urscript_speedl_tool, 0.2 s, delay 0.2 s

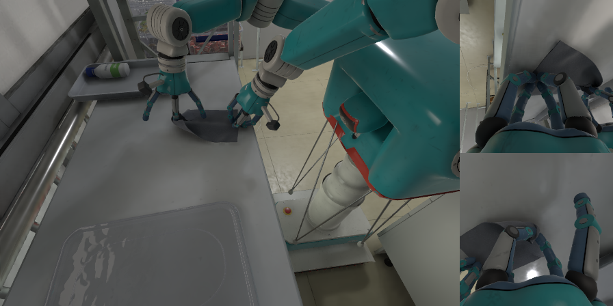R -153 372 444, -13 98 -17, -26 13 96, 0, tips 0 -8 121, 75 0 122, 0 4 119, -75 0 122. L 12 395 444, -44 89 13, -31 -1 -95, 9, tips 0 11 123, 9 0 122, 0 -11 123, -10 0 123. Camera 1328, -1 77 64, 100 2 0

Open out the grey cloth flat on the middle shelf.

speedl(in_tool([0.000, 0.000, 0.000, 0.00, 0.00, 0.00]), a=5) # right
rq_move(224) # right
set_thumb([0.000, -0.090, 0.033]) # right
set_index([0.065, 0.000, -0.040]) # right
set_middle([0.000, 0.113, 0.048]) # right
set_ring([-0.059, 0.000, -0.037]) # right
speedl(in_tool([0.000, 0.000, 0.000, 0.00, 0.00, 0.00]), a=5) # left
rq_move(238) # left
set_thumb([0.000, 0.000, 0.000]) # left
set_index([0.005, 0.000, 0.001]) # left
set_middle([0.000, 0.000, 0.000]) # left
set_ring([0.000, 0.000, 0.000]) # left
